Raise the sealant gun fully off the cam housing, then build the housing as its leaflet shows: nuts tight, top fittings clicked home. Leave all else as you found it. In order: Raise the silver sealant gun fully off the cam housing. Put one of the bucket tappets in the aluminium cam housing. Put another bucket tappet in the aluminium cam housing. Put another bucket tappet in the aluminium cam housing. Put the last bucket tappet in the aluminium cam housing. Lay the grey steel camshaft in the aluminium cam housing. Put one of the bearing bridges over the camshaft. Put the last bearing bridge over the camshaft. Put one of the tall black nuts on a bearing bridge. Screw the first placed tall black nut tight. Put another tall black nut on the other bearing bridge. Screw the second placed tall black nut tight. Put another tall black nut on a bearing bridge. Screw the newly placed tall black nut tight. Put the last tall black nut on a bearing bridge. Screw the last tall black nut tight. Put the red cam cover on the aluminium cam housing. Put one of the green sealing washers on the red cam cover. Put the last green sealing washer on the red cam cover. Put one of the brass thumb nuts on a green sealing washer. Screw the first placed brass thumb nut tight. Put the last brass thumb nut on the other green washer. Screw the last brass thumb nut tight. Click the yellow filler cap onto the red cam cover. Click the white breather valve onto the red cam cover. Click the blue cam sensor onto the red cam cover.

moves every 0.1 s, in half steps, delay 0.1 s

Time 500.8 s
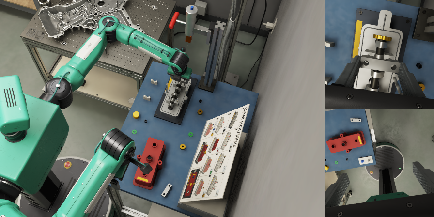C561 R468785351500600500466500406110e414770287 L521885505507598519594500466063e436830540

L496508499
L496508499
L499508499
L499508499
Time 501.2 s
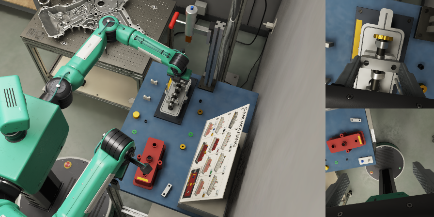C561 R468785351500600500466500406110e414770287 L521887505507598519594500466063e436831540

L499506499
L496506499
L496506499
L499508499
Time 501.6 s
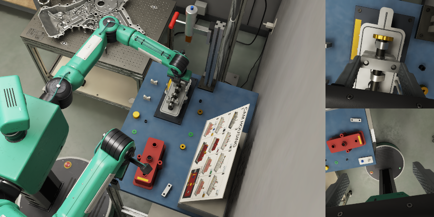C561 R468785351500600500466500406110e414770287 L521889505506598519594501466063e436831540

L499508499
L499508499
L497506497
L497508497
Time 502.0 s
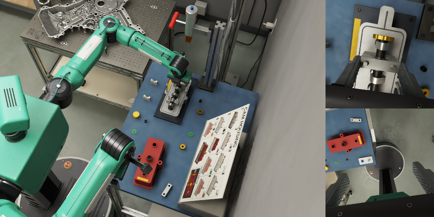C561 R468785351500600500466500406110e414770287 L521892505507598519594500466063e436831540

L499508499
L499504499
L499502499
hold
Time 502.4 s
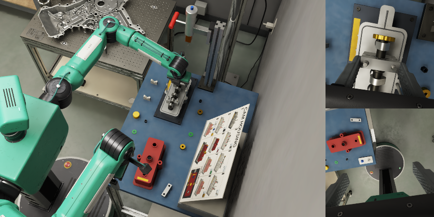C561 R468785351500600500466500406110e414770287 L521893505507598520594500466063e436831540

hold
L497500497500500500500
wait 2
L499496499500500500500
hold
